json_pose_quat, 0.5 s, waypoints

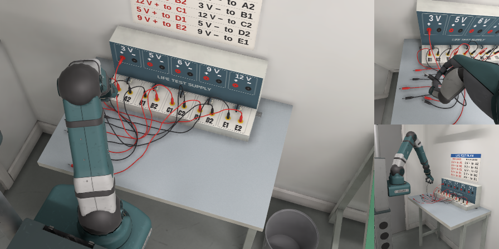R 488 262 190, -16 54 -83, 82 -40 -41, 0, tips 19 35 105, 19 55 107, 7 45 63. Base. Camera -316 -374 1517, 52 20 -83, 36 -93 0
{"arm": {"position": [0.488, 0.262, 0.190], "rotation": [0.285, -0.833, -0.469, -0.065], "gripper": 0.000, "thumb": [0.019, 0.035, 0.105], "index": [0.019, 0.055, 0.107], "middle": [0.007, 0.045, 0.063]}, "base": [0.000, 0.000, 0.000]}

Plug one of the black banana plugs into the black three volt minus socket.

{"arm": {"position": [0.545, 0.252, 0.192], "rotation": [0.322, -0.896, -0.298, -0.061], "thumb": [0.021, 0.047, 0.100], "index": [0.022, 0.043, 0.099]}}
